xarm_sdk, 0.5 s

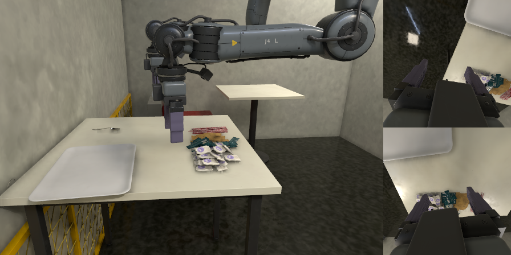R 446 -239 233, 0 0 -100, 0 -100 0, 94. L 446 128 200, 0 0 -100, 0 -100 0, 94. Base. Camera 533 737 407, -20 -93 -31, -98 22 0
right.set_servo_cartesian([446.2, -238.6, 232.8, 179.9, 0.0, 0.0])
right.set_gripper_position(850)
left.set_servo_cartesian([446.0, 127.6, 199.5, 179.9, 0.0, 0.0])
left.set_gripper_position(850)
base.move(0.0, 0.0, 0.0)

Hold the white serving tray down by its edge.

right.set_servo_cartesian([445.3, -237.8, 232.4, 180.0, 0.0, 0.0])
left.set_servo_cartesian([445.1, 128.4, 199.3, 180.0, 0.0, 0.0])
base.move(38.5, -9.5, 0.8)
